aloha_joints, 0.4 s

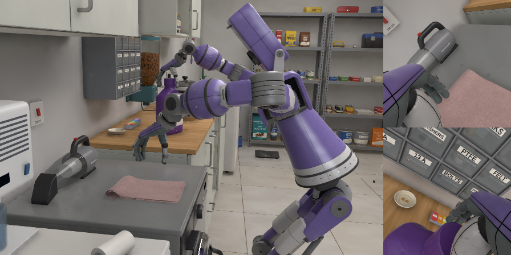R joints 132 59 -75 76 -106 83 -155, 608 -399 302, 1 1 -100, 99 -17 1, 86, tips 16 -5 124, 21 96 125, 3 96 126, -12 97 122. L joints 3 106 17 113 93 -40 12, 492 335 130, 0 0 -100, -94 34 0, 71, tips 15 -4 124, 21 -90 125, 4 -90 125, -12 -91 122. Torso joints 402. Camera 176 1543 502, 15 -97 -21, -99 -16 2
[0.058, 1.854, 0.298, 1.974, 1.618, -0.692, 0.209, 0.74, 0.015, -0.004, 0.124, 0.021, -0.090, 0.125, 0.004, -0.090, 0.125, -0.012, -0.091, 0.122, 2.302, 1.037, -1.312, 1.326, -1.843, 1.447, -2.713, 0.89, 0.016, -0.005, 0.124, 0.021, 0.096, 0.125, 0.003, 0.096, 0.126, -0.012, 0.097, 0.122, 0.402]

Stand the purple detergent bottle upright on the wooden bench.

[0.057, 1.855, 0.298, 1.974, 1.619, -0.692, 0.209, 0.74, 0.015, -0.004, 0.124, 0.021, -0.090, 0.125, 0.004, -0.089, 0.125, -0.012, -0.091, 0.122, 2.299, 1.041, -1.316, 1.337, -1.842, 1.461, -2.706, 0.88, 0.016, -0.002, 0.125, 0.021, 0.096, 0.126, 0.003, 0.096, 0.126, -0.012, 0.097, 0.122, 0.402]
